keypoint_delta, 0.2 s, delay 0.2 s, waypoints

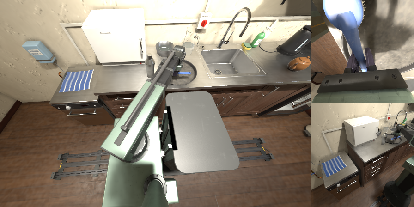R 152 579 636, 0 100 0, -6 0 100, 19. Base. Camera 1567, 0 85 52, 100 0 0

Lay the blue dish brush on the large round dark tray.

R528500587499500519503500482 B501500500
